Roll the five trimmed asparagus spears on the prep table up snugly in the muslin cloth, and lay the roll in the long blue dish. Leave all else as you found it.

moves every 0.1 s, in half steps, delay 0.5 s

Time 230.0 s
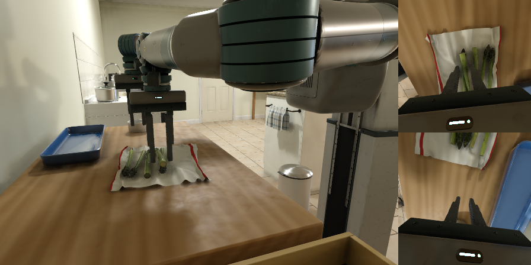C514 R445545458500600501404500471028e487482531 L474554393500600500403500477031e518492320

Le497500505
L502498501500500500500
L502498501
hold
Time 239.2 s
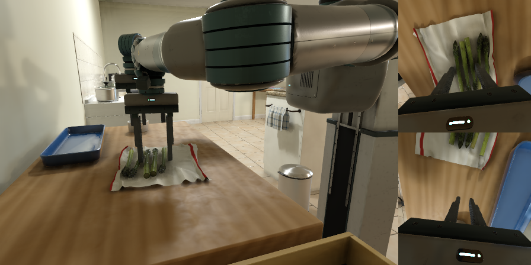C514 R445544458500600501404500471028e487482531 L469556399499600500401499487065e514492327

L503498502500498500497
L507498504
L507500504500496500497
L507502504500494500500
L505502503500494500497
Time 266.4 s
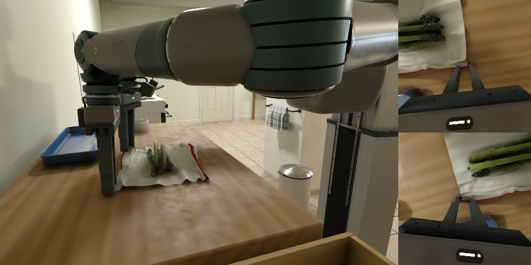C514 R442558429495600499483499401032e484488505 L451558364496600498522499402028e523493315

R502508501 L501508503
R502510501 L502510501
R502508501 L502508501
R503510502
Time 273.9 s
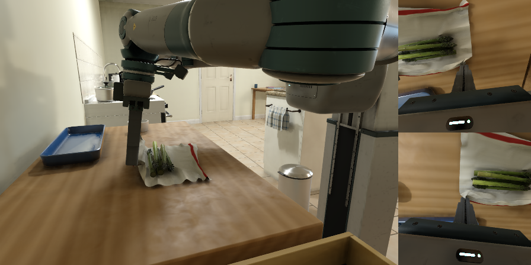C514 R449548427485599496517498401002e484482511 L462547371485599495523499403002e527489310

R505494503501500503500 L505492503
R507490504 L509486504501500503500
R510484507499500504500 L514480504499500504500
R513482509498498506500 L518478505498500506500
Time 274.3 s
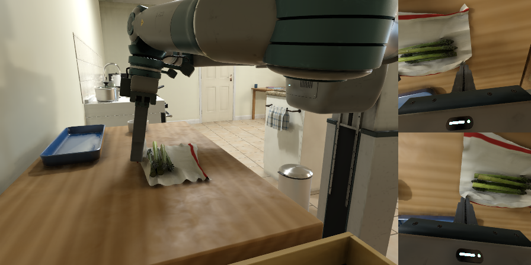C514 R451547427484598495521498402002e484482513 L464545371483598494523498403002e528489309

R516482508498498506500 L521476504498500506500
R518486509498498506500 L521478504498500506500
R518490509498498506500 L521482504498500506500e507490493
R518492509498498506500 L521486504498500506500e507492493
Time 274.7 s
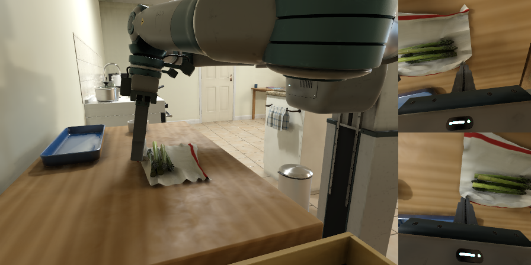C514 R451546427483598495521498402002e484481513 L464545371483598494523498403002e528488309

R518494509498498506500 L522490507497500508500e506496494
R521496509498498506500 L522494510497500508500e502498497
R521498509497500508500 L525498509
R522498507498500506500 L526498508498500506500
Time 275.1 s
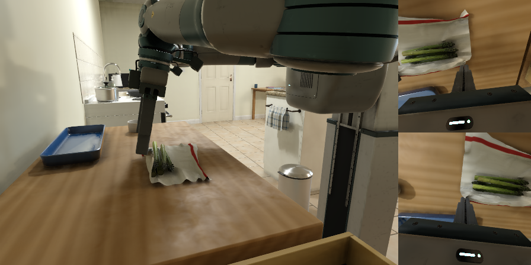C514 R453544428479598494522498402002e484480516 L467541372479598494523498403002e530487307

R522498507498500506500 L524498507498498506500
R522500507499498504500 L524498507498498506500
R519502508499498504500 L520500506
R514500504 L516500506498500503500
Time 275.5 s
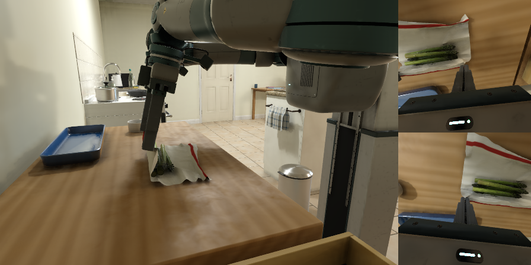C514 R456543429476597492523498403002e484479519 L471540372475597492523498403002e531486306

R509500504499500502500 L509498504
L506498502
R503498502
hold
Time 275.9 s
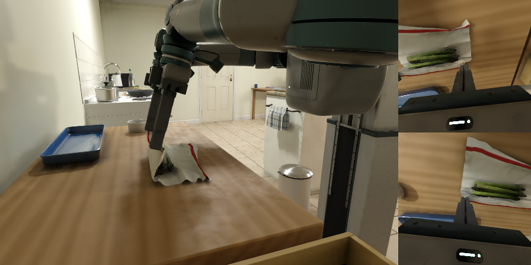C514 R459543430472596491523498403002e484480521 L474540373472596491524498403002e532486305

hold
hold
hold
hold
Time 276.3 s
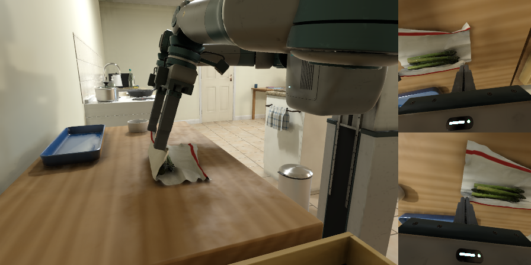C514 R461544431471595491524498403002e485480522 L476540374471595490524498403002e533486305

hold
hold
hold
hold
hold
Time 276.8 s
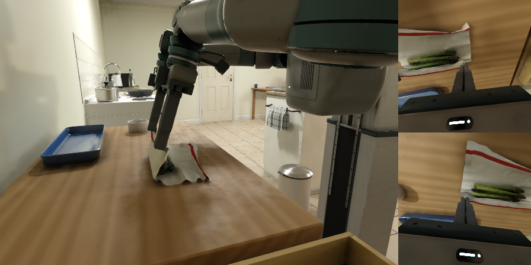C514 R461543431471595491524498403002e485480522 L476540374470595490524498403002e533486304

hold
hold
hold
hold
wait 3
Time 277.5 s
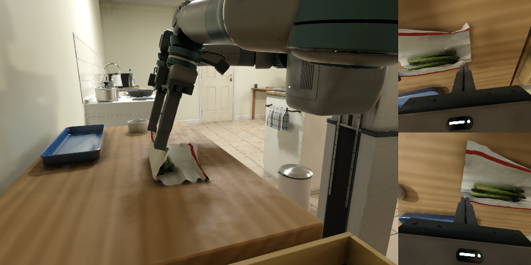C514 R461543431471595491524498403002e485480522 L476540374470595490524498403002e533486304

hold
hold
hold
hold
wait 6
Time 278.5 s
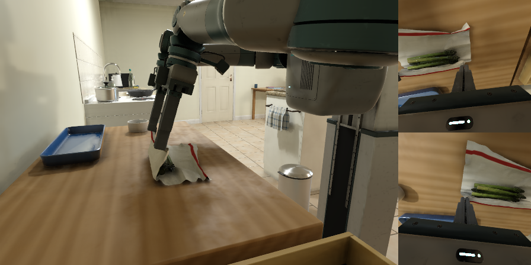C514 R461543431471595491524498403002e485480522 L476540374470595490524498403002e533486304

hold
hold
hold
hold
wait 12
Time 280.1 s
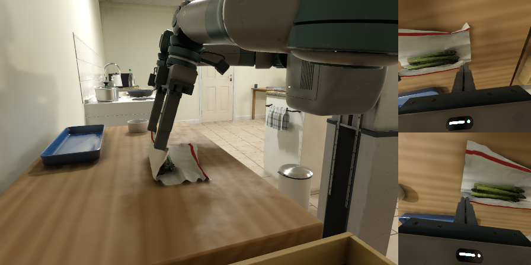C514 R461543431471595491524498403002e485480522 L476540374470595490524498403002e533486304

hold
hold
hold
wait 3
R494496501499500504500 L494496501499500502500
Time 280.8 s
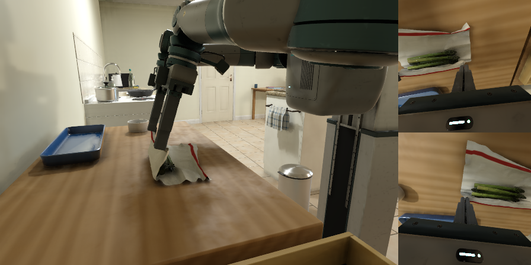C514 R461543431471595491524498403002e485480522 L476540374470595490524498403002e533486304

R485494497498500506500 L487494498499500504500
R474492495497500508500 L477492494497500508500
R468492493496502509500 L471492493496502509500
R468494493495502511500 L467494492496502509500
R468496493497502512500 L467496492497502512500
R468500493496502514500 L467498492497502512500
R471502493496502514500 L467500492496502514500
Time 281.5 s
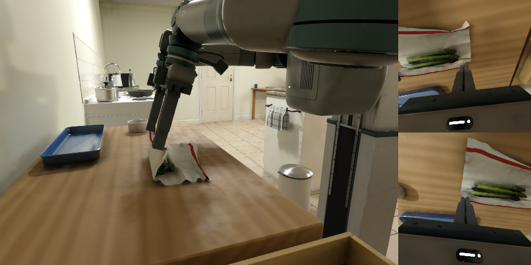C514 R459543430469595490524498403002e485480522 L475540373469595490524498403002e533486305

R473506494496500514500 L465504491496502514500
R473508494496500514500 L467510492496502514500
R474508495496500514500 L468512493496502514500
R477508494494502513500 L471514493494500516500
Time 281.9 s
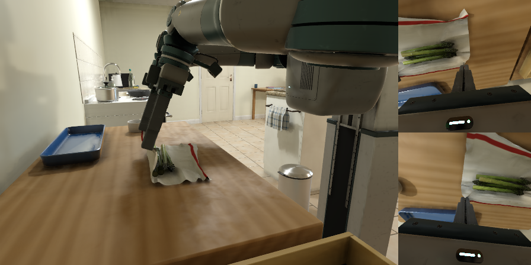C514 R454543429463592489523497403002e485480521 L469539372464593489523497403002e532486305

R477508494496502514500 L471514493494500516500
R477510494494500516500 L473516494494500516500
R479512496494500516500 L473518494496500514500
R481514497496500514500 L476520493496500514500
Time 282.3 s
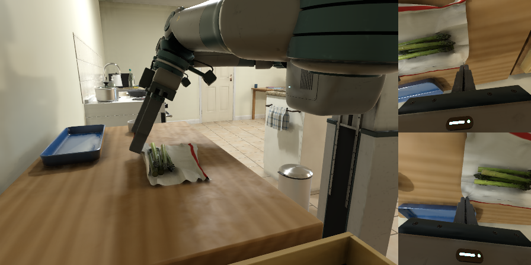C514 R449544427456589487522497403002e485482521 L463540370457589487522496402002e533488305

R482516498496500514500 L477522494496500514500
R483518496496500514500 L481522497496500514500
R488516497496500514500 L485522497496500514500e502518501
R491514499496500514500 L490520501496500514500e503518499
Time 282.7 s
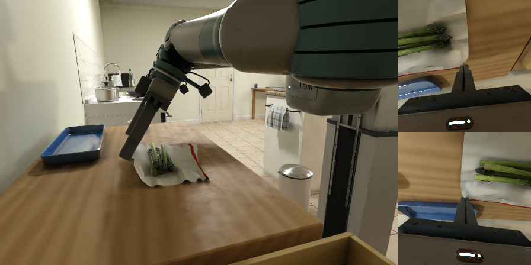C514 R444546426449585485522495403002e485484521 L458543368449585484522495403002e533491305

R496514499497500512500 L494520501497500512500e503516499
R497512501498500511500 L496516499498500511500
R497508501497500508500 L497512501497500508500
R499506502498500506500 L498508499498500506500
